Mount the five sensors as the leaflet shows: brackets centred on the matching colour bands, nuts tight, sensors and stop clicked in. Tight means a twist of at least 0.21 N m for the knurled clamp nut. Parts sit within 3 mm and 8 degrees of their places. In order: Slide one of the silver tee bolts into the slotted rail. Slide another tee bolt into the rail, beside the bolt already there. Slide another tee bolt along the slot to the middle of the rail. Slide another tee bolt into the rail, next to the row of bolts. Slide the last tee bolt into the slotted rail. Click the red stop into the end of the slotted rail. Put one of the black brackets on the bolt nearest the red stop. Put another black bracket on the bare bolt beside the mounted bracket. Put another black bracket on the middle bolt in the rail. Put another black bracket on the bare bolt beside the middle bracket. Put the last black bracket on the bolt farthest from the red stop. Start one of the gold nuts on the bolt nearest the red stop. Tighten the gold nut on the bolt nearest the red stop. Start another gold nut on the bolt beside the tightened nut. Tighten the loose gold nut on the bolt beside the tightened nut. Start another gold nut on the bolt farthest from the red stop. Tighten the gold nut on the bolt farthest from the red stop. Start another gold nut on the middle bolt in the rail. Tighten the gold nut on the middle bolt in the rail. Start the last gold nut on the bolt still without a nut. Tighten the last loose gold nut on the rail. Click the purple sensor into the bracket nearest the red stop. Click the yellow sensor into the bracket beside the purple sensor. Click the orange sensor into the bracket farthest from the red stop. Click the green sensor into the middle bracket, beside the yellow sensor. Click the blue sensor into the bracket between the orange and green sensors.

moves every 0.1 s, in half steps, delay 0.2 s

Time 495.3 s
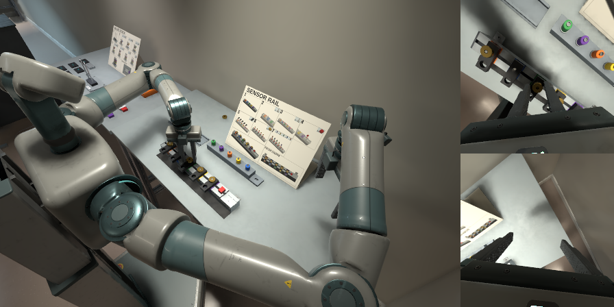C546 R565643346500600500507500400128e538608272 L450684420500600500600500492030e406622492

L497500499500634500500
L497500499500636500500
L497500499500638500500
L496500500500638500500
L496500500500638500500
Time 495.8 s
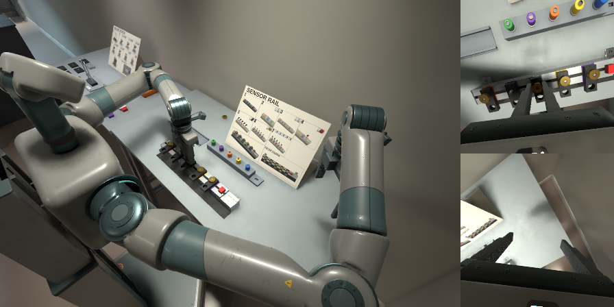C546 R565643346500600500507500400128e538608272 L450684420500600500546500411027e406623492

L496500500500638500500
L496500500501638502500
L496500500500638500500
L496500500500638500500
L496500500500638500500
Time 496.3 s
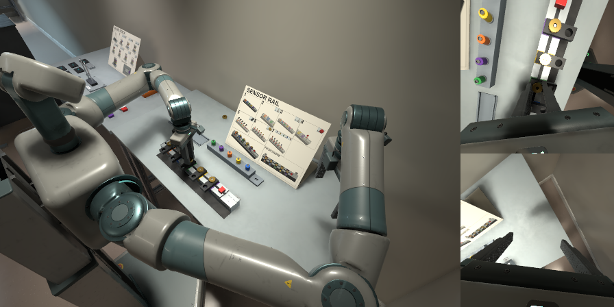C546 R565643346500600500507500400128e538608272 L450684420500600500444500417027e406623492

L496500500500638500500
L497500499500638500500
L498500501500638500500
L498500501500638500500
L498500501500638500500
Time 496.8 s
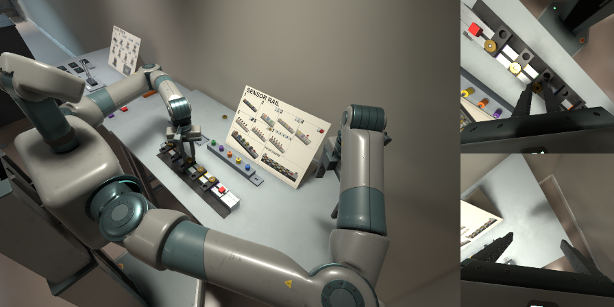C546 R565643346500600500507500400128e538608272 L450684420500600500401500511027e406624492

L498500501499638498500e501496497
L498500501499636498500
L498500501499636498500
L498500501499638498500
L498500501499638498500
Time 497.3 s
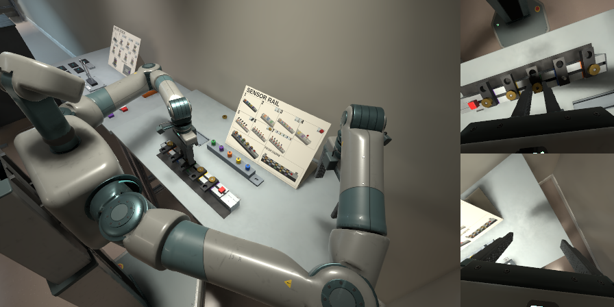C546 R565643346500600500507500400128e538608272 L450684420499600500462500592027e406623492

L500500500499638498500
L500500500499638498500
L499500498499634498500
L497500499501598497500
L497500499502548499515
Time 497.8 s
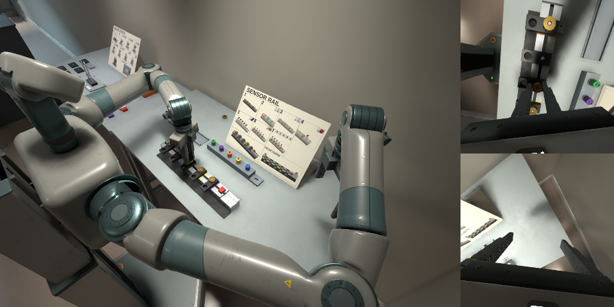C546 R565643346500600500507500400128e538608272 L450684420499600500563501578027e406624492

L497500499500478500508
L497500499500418500500
L498498501500380500500
L496496502500368500500
L496496500500366500500
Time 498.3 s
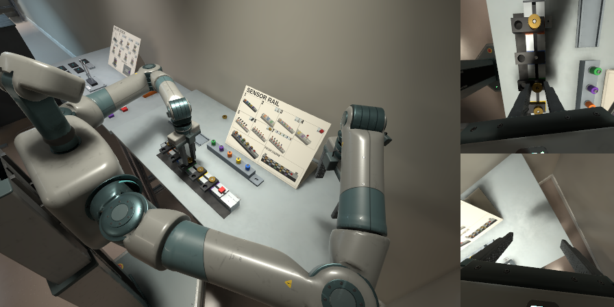C546 R565643346500600500507500400128e538608272 L450685420500600500547500588035e406624492

L496498500500366500500
L497500499500366500500
L497500499500366500500
L497498499502366499500e499494503
L497498499502366499500
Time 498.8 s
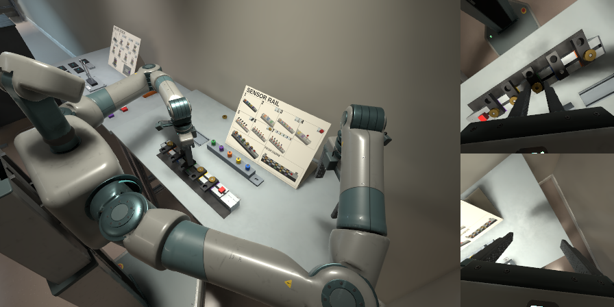C546 R565643346500600500507500400128e538608272 L450685420500600500447500585035e406624492

L498498501502366499500
L498498501500366500500
L498498501500366500500
L498498501500364500500
L497498499500364500500
